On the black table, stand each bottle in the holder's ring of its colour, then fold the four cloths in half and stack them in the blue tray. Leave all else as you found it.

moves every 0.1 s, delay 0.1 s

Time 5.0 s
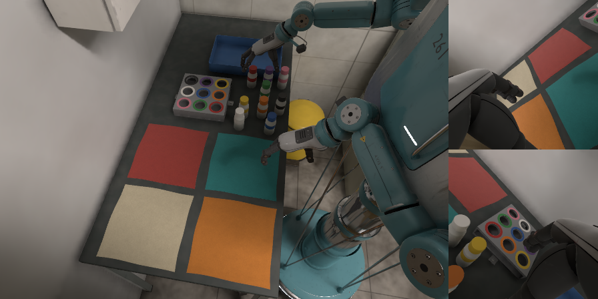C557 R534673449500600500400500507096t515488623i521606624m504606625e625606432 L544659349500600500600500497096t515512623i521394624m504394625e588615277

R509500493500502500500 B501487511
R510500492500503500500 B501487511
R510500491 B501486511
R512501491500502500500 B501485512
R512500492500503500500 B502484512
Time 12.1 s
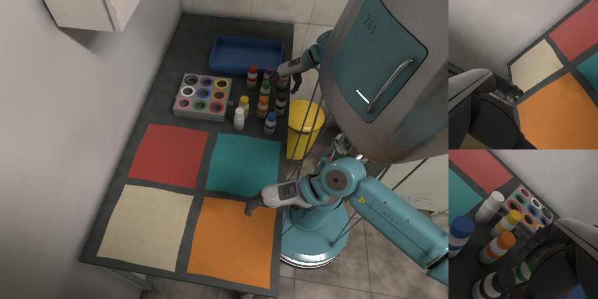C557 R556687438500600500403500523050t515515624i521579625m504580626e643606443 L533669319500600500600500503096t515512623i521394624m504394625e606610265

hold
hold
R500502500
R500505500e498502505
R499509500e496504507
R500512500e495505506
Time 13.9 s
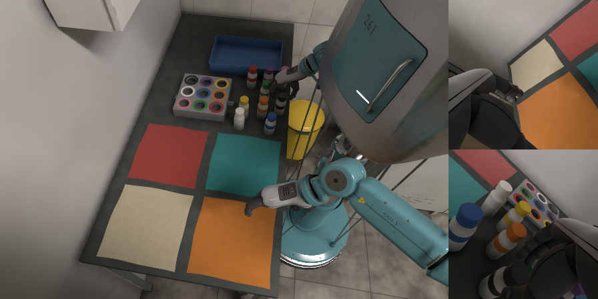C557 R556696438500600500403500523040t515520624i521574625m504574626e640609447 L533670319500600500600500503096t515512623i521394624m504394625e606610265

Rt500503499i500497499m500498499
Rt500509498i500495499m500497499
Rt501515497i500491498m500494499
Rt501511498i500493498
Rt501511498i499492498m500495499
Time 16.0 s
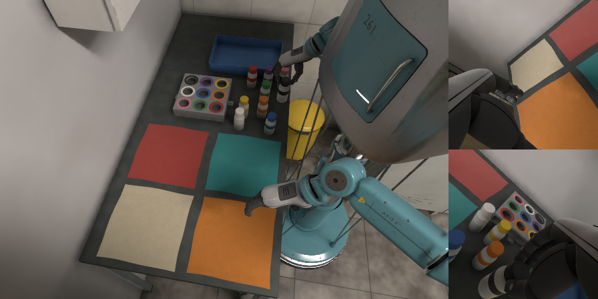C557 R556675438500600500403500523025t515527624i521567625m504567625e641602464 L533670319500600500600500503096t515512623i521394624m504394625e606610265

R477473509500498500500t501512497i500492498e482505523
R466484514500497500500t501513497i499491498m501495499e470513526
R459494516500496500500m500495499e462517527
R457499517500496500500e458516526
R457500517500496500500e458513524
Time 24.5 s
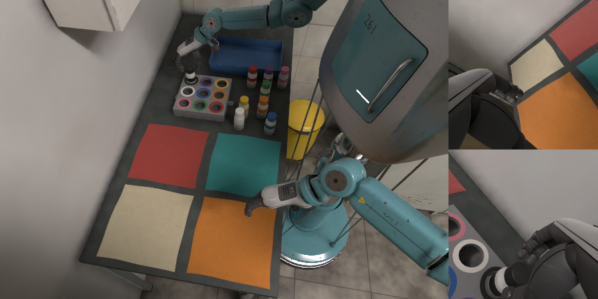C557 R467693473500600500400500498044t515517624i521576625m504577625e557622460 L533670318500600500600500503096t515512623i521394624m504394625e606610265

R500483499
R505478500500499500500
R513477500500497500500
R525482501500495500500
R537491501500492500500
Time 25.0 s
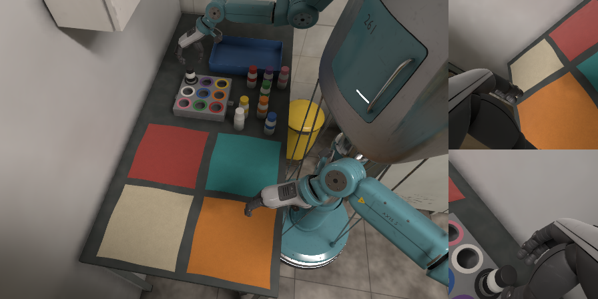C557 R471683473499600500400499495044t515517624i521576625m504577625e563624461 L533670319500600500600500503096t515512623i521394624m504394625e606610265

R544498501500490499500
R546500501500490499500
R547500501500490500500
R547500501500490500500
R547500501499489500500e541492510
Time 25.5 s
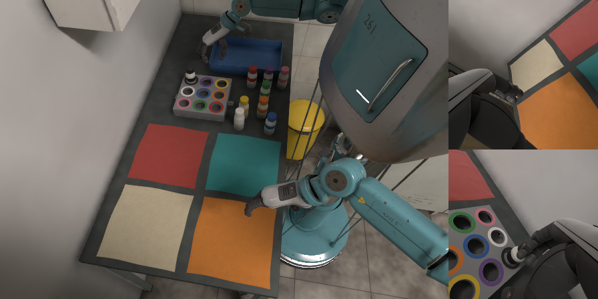C557 R494682473499600501402500478044t515517624i521576625m504577625e585625468 L533670319500600500600500503096t515512623i521394624m504394625e606610265

R547500501499489499500
R547500501500490499500
R547500501500490499500
R547500501499490500500
R547500501499490500500
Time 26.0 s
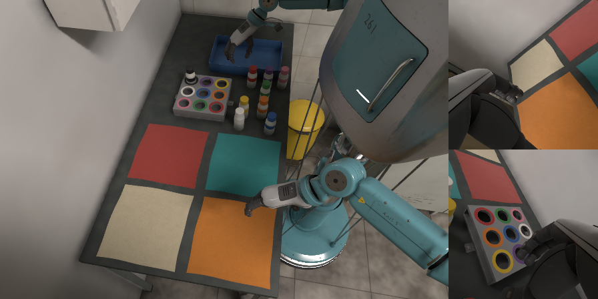C557 R519681474500600500408500460044t515517624i521576625m504577625e607619473 L533670319500600500600500503096t515512623i521394624m504394625e606610265

R546500502500490500500e534482502
R545500501500490499500e531482500
R541502501500491499500e527484499
R536506501500493499500
R525512501
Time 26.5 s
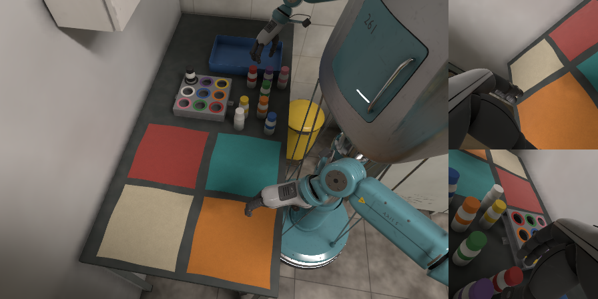C557 R542682475500600500417500445044t515517624i521576625m504577625e624610474 L533670319500600500600500503096t515512623i521394624m504394625e606610265

R514517500
R505518500
R500514500
R500508500
R500503500
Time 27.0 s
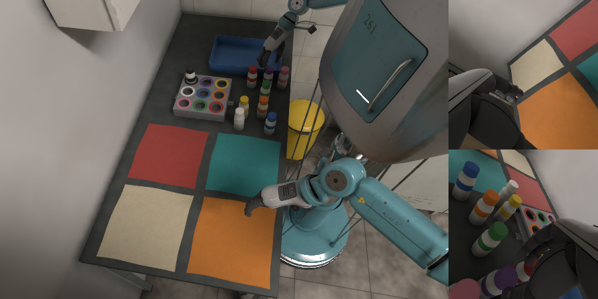C557 R547689475500600500418500443044t515517624i521576625m504577625e626609472 L533670319500600500600500503096t515512623i521394624m504394625e606610265

hold
hold
R500504500
R499507499
R499511499
R500512500
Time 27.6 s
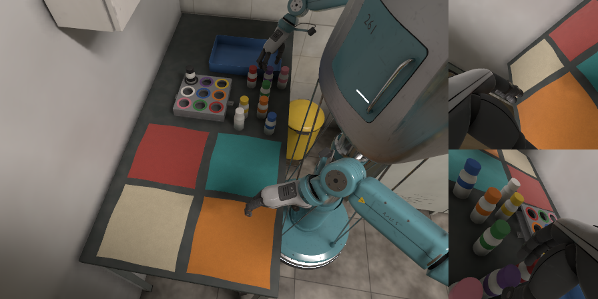C557 R547691475500600500418500443044t515517624i521576625m504577625e625610472 L533670319500600500600500503096t515512623i521394624m504394625e606610265

R501512500
R500509500500499501500
R500505500
R500502500500500500500
hold
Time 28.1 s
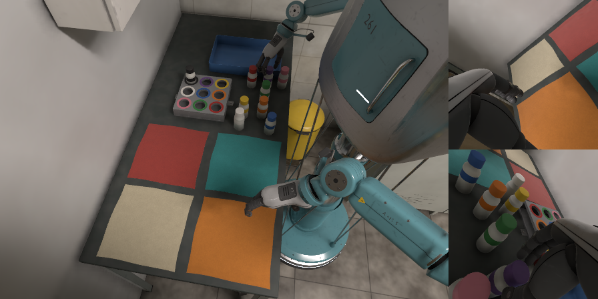C557 R547696475499600500418500443044t515517624i521576625m504577625e623612471 L533670319500600500600500503096t515512623i521394624m504394625e606610265

hold
hold
Rt500506500i500495500m500495500
Rt500511500i500489500m500490500
Rt500511500i500488500m500489500
Ri500493500
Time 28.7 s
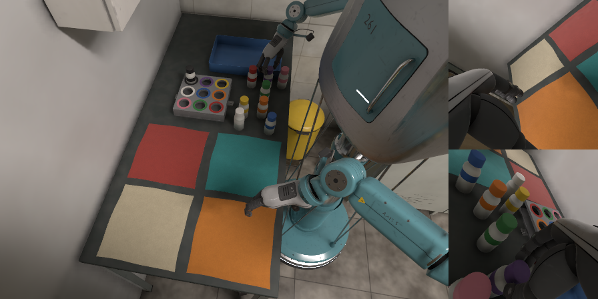C557 R547696475500600500418500443030t515524624i521569625m504570625e623612471 L533670319500600500600500503096t515512623i521394624m504394625e606610265

Rt501503499i500498499m500501500
R500500500t501509497i499495498m500501499
Rt502514496i499492497m500498499
Rm500497499
Rt501513497i500489497m500495499
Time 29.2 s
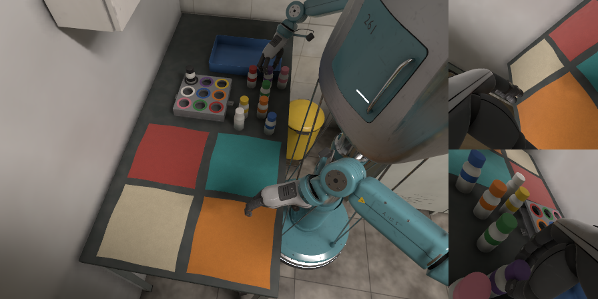C557 R547696475500600500418500443025t515528624i521568625m504568625e623612471 L533670319500600500600500503096t515512623i521394624m504394625e606610265

hold
hold
R500496500
R500492500
R500487500
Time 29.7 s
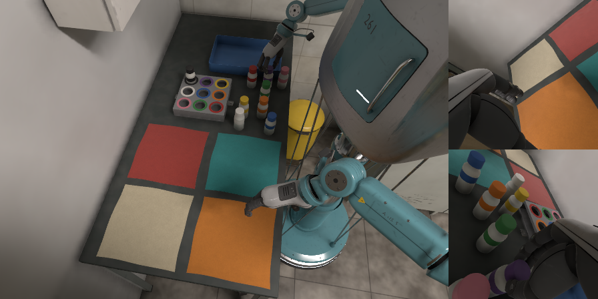C557 R547695475500600500418500443025t515527624i521567625m504567625e624612471 L533670319500600500600500503096t515512623i521394624m504394625e606610265

R500483500
R500477500
R501472500
R500467500
R499463500
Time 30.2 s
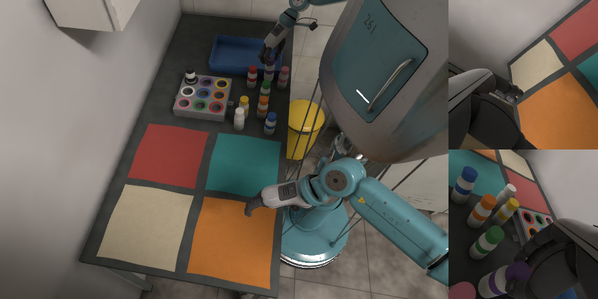C557 R547684475500600500418500443024t515527624i522566625m504567625e628608473 L533670319500600500600500503096t515512623i521394624m504394625e606610265

R497459500
R493459500499501500500
R479471499e491500510
R465486497500501500500
R456495497500501500500
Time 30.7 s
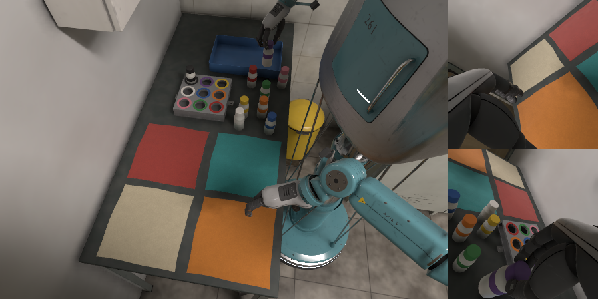C557 R541666474500600500417500444024t515527624i522566625m504567625e630602478 L533670319500600500600500503096t515512623i521394624m504394625e606610265

R454499497
R454500497500501500500
R454499497
R454499497500501500500
R454499497
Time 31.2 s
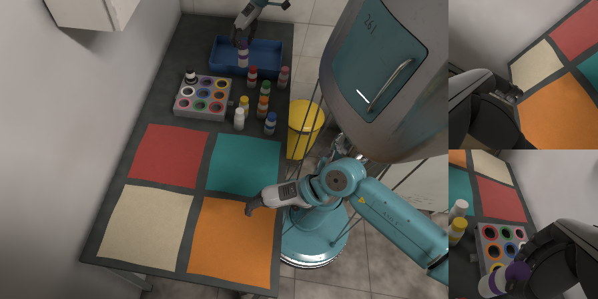C557 R517665472500600500416500445024t515527624i522566625m504567625e609610485 L533670319500600500600500503096t515512623i521394624m504394625e606610265

R454500497500501501500
R455500496500502501500e458509497
R455500496e457507494
R456502496e458505493
R463511498
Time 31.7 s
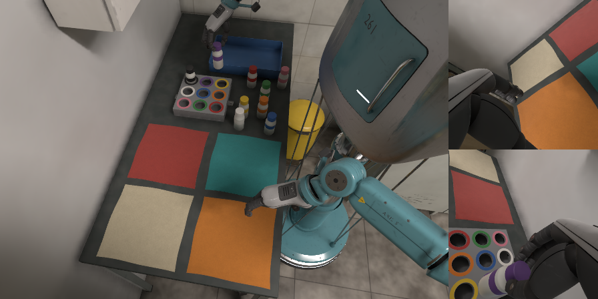C557 R493665471500600500415500447024t515527624i522566625m504567625e586614485 L533669319500600500600500503096t515512623i521394624m504394625e606610265

R473521498500501501500
R486527499
R496528499
R500525499
R500520500
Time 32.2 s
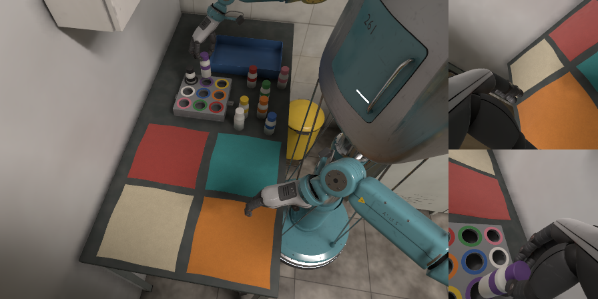C557 R484677470500600499415500448024t515527624i522566625m504567625e573617480 L533670319500600500600500503096t515512623i521394624m504394625e606610265

R500515500
R501511500
hold
hold
hold
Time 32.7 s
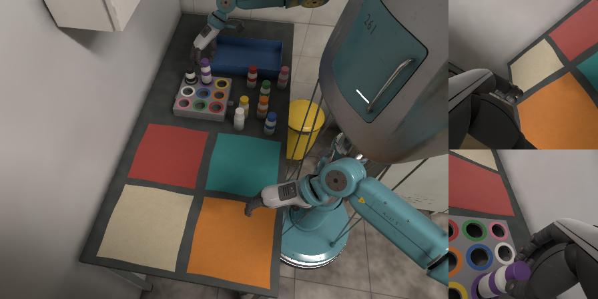C557 R484683470499600499415499448024t515527624i522566625m504567625e572618477 L533670319500600500600500503096t515512623i521394624m504394625e606610265

R499501501
R498502503
R498503503
R499504502
R500505500
R500505499
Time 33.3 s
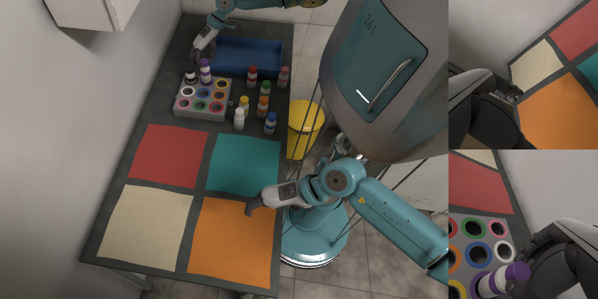C557 R483684471500600500415499448024t515527624i522566625m504567625e571618477 L533670319500600500600500503096t515512623i521394624m504394625e606610265

R500505499
R500506500
R500506499501500500500
R501505499
R501505499501500501500
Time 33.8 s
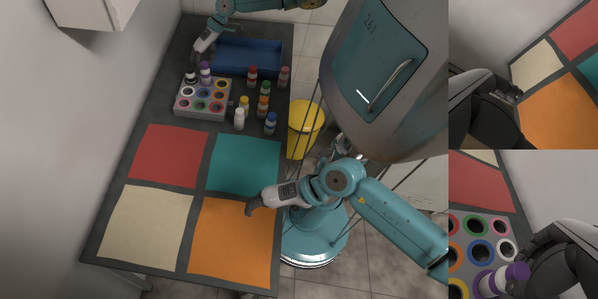C557 R483687471499600500415500448024t515527624i522566625m504567625e570619476 L533670319500600500600500503096t515512623i521394624m504394625e606610265

R501505499501500501500
R501506499501500501500
R501506499501500501500
R501505499502500501500i499492498m501495498
R501505499
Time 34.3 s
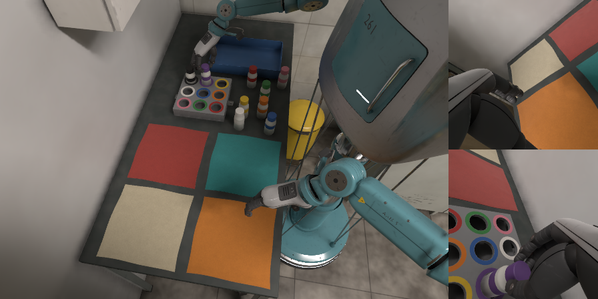C557 R484690470498600502415499448024t515527624i522566625m504567625e570620475 L533670319500600500600500503096t515512623i521394624m504394625e606610265

R501505499
R501506499501500501500
R500506499
R500506500
R500505500
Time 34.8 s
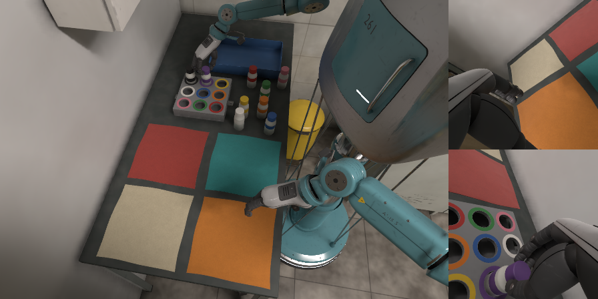C557 R484693470497600504415499448024t515527624i521566625m504567625e571620473 L533670319500600500600500503096t515512623i521394624m504394625e606610265

R500505500
hold
R500500500
hold
hold
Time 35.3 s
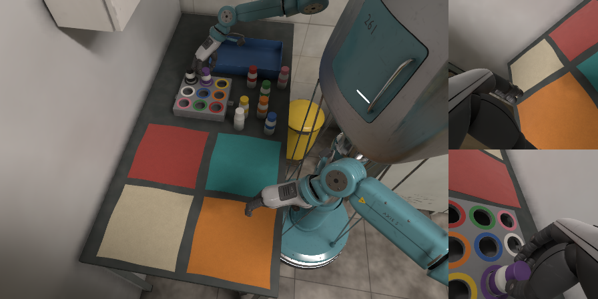C557 R484694470496600504415499448024t515527624i521566625m504567625e570620473 L533670319500600500600500503096t515512623i521394624m504394625e606610265

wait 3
Rt501512497i499493498m500496498
Rt500505499i500497499m500498499
Rt500499500i500501500m500501500
Rt500499500i500501500
Rt500498500i500502500m500502500
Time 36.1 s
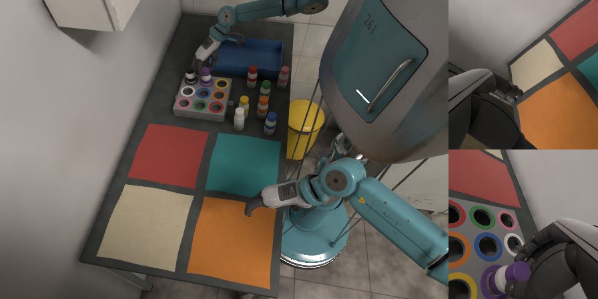C557 R484694470497600504415499448027t515526624i521567625m504568625e570620473 L533670319500600500600500503096t515512623i521394624m504394625e606610265

Rt500498500i500502500m500502500
Rt500495500i500505500m500505500
Rt500493500i500507500m500506500
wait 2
Ri500502500
hold
Rm500501501
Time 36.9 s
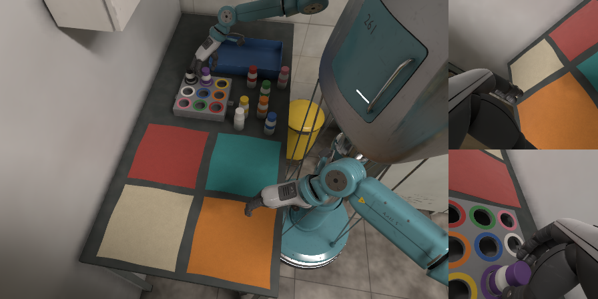C557 R484694470497600504415499448043t514518624i522576625m504576625e570620473 L533670319500600500600500503096t515512623i521394624m504394625e606610265

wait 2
R500495500
R501488500
R501480500
R504475497499501500500
R512476488499504499500
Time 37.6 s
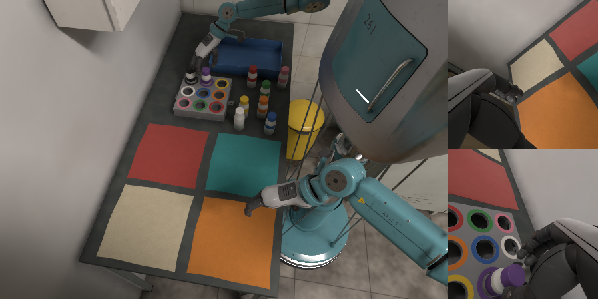C557 R484690470497600504415499448044t514518624i522576625m504577626e572620475 L533670319500600500600500503096t515512623i521394624m504394625e606610265

R523482478499506499500
R530490470499506499500
R534496466499506499500
R534499466499507499500e537511479
R534500466498507499500e537510475
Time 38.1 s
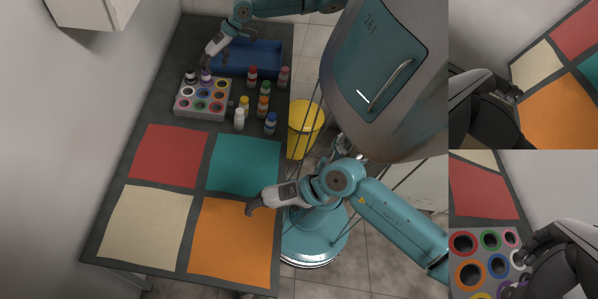C557 R496681458498600503410500456044t514518624i522576625m504577626e588622474 L533670319500600500600500503096t515512623i521394624m504394625e606610265

R534500466498506499500e536508473
R534499466499506499500
R534500467499506499500
R531502469499506499500e530497482
R523511477499504499500e519495495
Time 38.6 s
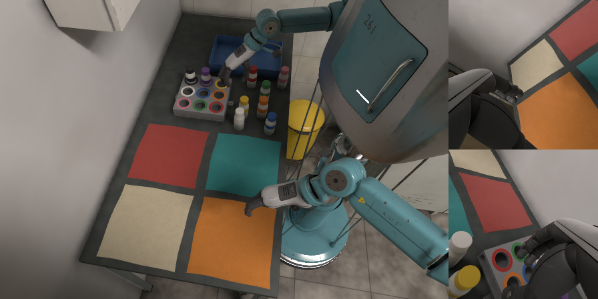C557 R514681440500600501406500467044t514518624i522576625m504577626e607626460 L533670319500600500600500503096t515512623i521394624m504394625e606610265

R514520486499502500500e508496502
R506521494e501499502
R502515498e499500501
R500508499500500500500e498501500
hold
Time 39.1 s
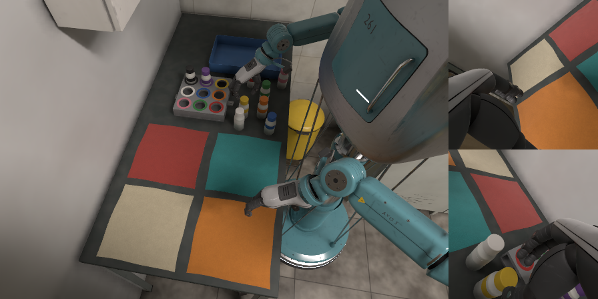C557 R521689433500600500404500471044t514518624i522576625m504577626e612624458 L533670319500600500600500503096t515512623i521394624m504394625e606610265

hold
hold
R500503501
R500507501
R500511500
R500512500
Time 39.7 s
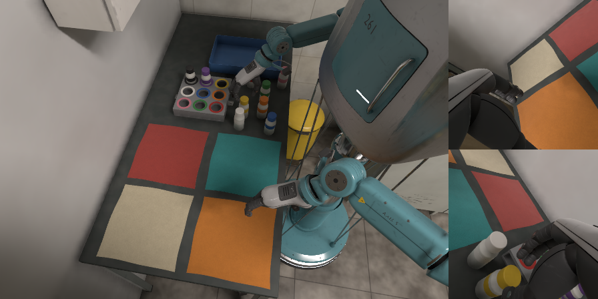C557 R521691434500600500404500471044t514518624i522576625m504577626e611624458 L533670319500600500600500503096t515512623i521394624m504394625e606610265

R500512500
R500509500
R500505499
R500502500
hold
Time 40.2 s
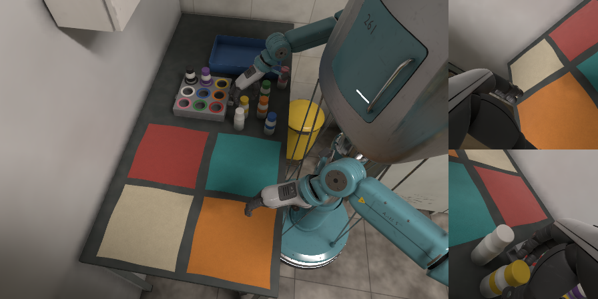C557 R521696434500600500404500471044t514518624i522576625m504577626e610625458 L533670319500600500600500503096t515512623i521394624m504394625e606610265

hold
Rt501505501i500495501m500494500
Rt501511501i500490501m500488500
Rt500511500i500488500m500487499
Rt500502499i500497499m500498499
Rt500507498i499496499m500498499
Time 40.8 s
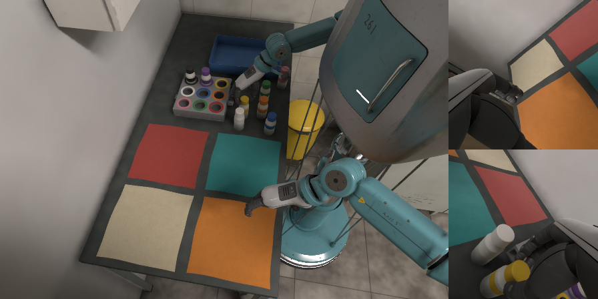C557 R521696434500600500404500471027t515526625i522568626m504567626e610625458 L533670319500600500600500503096t515512623i521394624m504394625e606610265

Rt501514497i499493498m500497499
Rt501516496i499490498m500494499
Rt501510498i500493499m500496499
Ri500493498
hold
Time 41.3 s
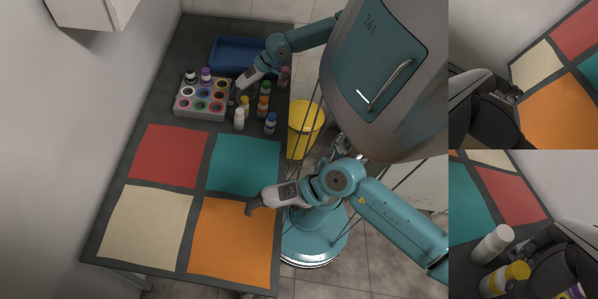C557 R521696434500600500404500471025t515527624i521567626m504567626e610625458 L533670319500600500600500503096t515512623i521394624m504394625e606610265

hold
R500496500
R500491500
R500485500
R500480500
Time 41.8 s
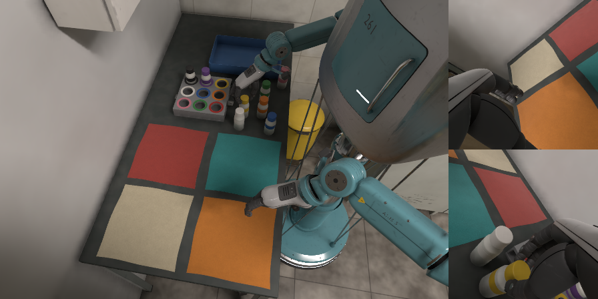C557 R521694434500600500404500471025t515527624i521567625m504567626e611625458 L533670319500600500600500503096t515512623i521394624m504394625e606610265

R500473500
R500467500
R500462500500499499500
R499459501500497499500m501496498
R495460506500495500500t501512497i499492498m501495498
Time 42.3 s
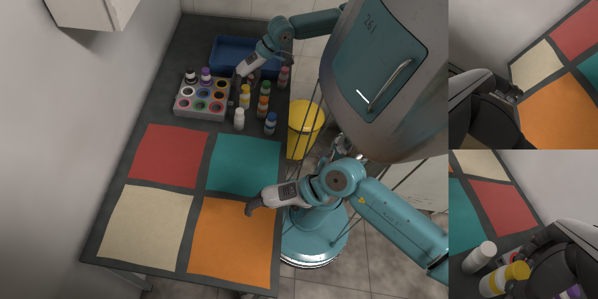C557 R521679433500600500404500471025t515527624i521567625m504567626e613623461 L533670319500600500600500503096t515512623i521394624m504394625e606610265

R491465513500494500500t501514496
R484479524500494500500i499491498
R479492533500494500500t500509498i500494499m500496499e478490529
R475499538500494500500e476489528
R475500539500494500500t500511497i500493498e476487528
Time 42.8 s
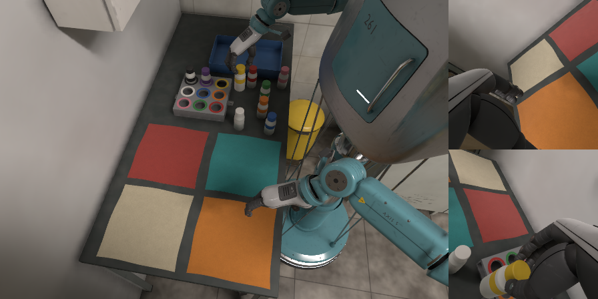C557 R515665443500600500408500461025t515527624i521567625m504567625e605619474 L533670319500600500600500503096t515512623i521394624m504394625e606610265

R476499538500494500500t501513497i499492498m500495498e476486526
R477501538500494500500t501514496i499491497m500494498e476486522
R478508535500494500500
R481516531500495500500
R488525519500497500500
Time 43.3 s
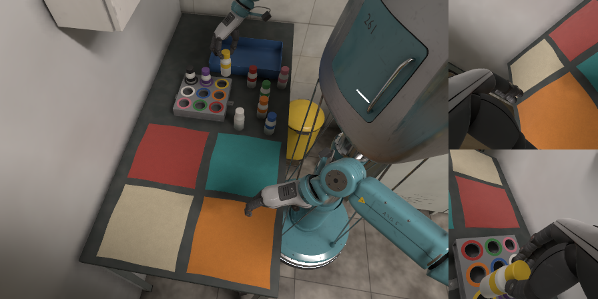C557 R503666462501600500413500451024t515527624i521566625m504567625e592612486 L533670319500600500600500503096t515512623i521394624m504394625e606610265

R495530508501498501500
R499529501
R501524499
R500517500500500500500
R500512500t501509498i499495499m501496499
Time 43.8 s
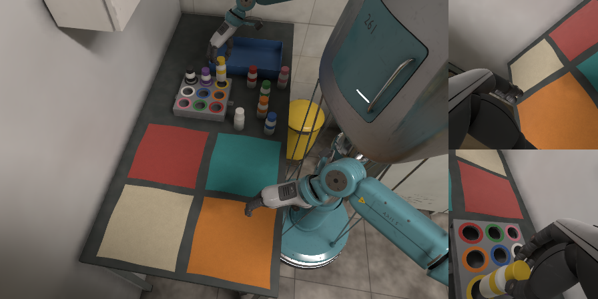C557 R499680467500600500415500448024t515527624i521566625m504567625e587614485 L533670319500600500600500503096t515512623i521394624m504394625e606610265

R500506500
hold
hold
hold
R501501500
R501503501
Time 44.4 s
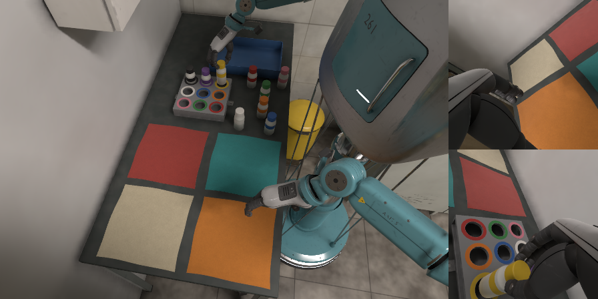C557 R499683468500600500415500448025t515527624i521567625m504567625e587615484 L533670319500600500600500503096t515512623i521394624m504394625e606610265

R501504501
R500504500
R500505500
R500506500
R500506500
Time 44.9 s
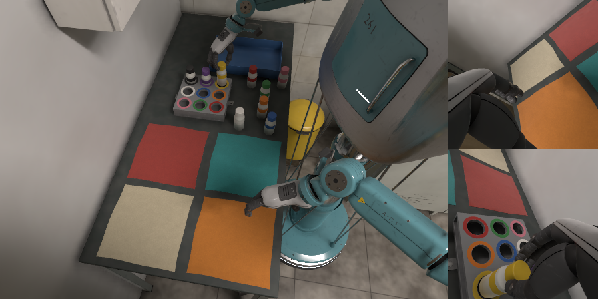C557 R500685468500600500415500448025t515527624i521567625m504567625e587616483 L533670319500600500600500503096t515512623i521394624m504394625e606610265

R500505500
R500505500
R500505500
R500505499
R500505499501500501500
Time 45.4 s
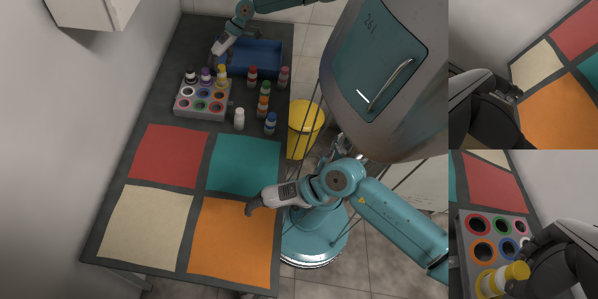C557 R500688468500600500415500448025t515527624i521567625m504567625e586616482 L533670319500600500600500503096t515512623i521394624m504394625e606610265

R501505499
R501506500
R501506500
R500505500
R500505500
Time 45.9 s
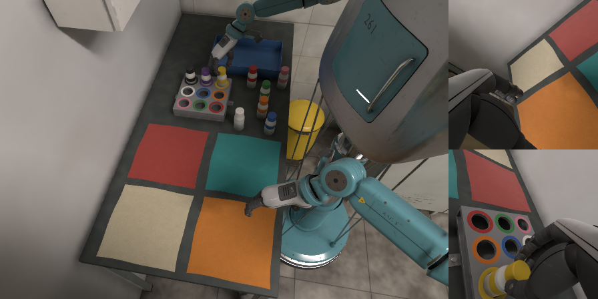C557 R500691467499600501415500448025t515527624i521567625m504567625e586617481 L533670319500600500600500503096t515512623i521394624m504394625e606610265

R500505500501500501500
R500505500
R501506500
R500506500
R500505500
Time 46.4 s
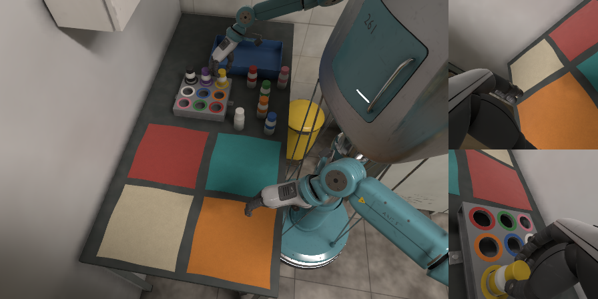C557 R500694467499600502415500448025t515527624i521567625m504567625e585618480 L533670319500600500600500503096t515512623i521394624m504394625e606610265

R500500500t500511497i500493498m500495498
Rt500512497
hold
hold
hold
hold
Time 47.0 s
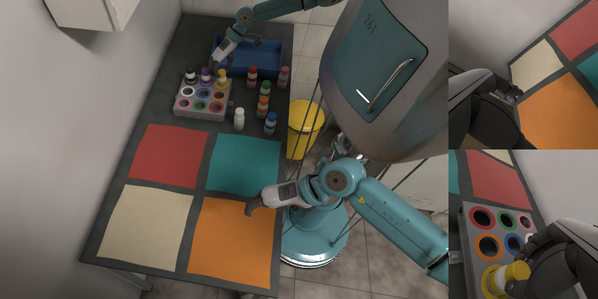C557 R500694468499600502415500448024t515527624i521567625m504567625e585618479 L533670319500600500600500503096t515512623i521394624m504394625e606610265

Rt500511497
Rt500505499i500497499m500498499
Rt500499500i500501500m500501500
Rt500499500
Rt500498500i500502500m500502500
Rt500498500i500502500m500502500
Rt500496500i500504500m500504500
Rt500493500i500507500m500507500
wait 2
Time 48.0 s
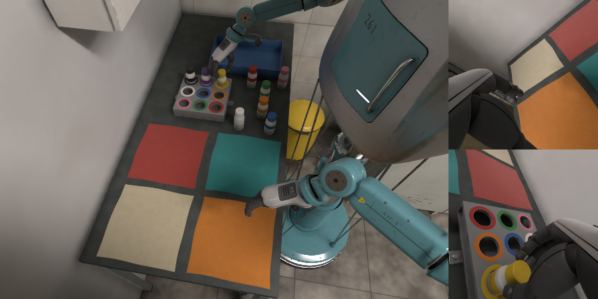C557 R500694468499600502415500448039t515520624i522574625m504574625e585618479 L533670319500600500600500503096t515512623i521394624m504394625e606610265

hold
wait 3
R500495500
R500489499
R501480499
R502474497500502499500
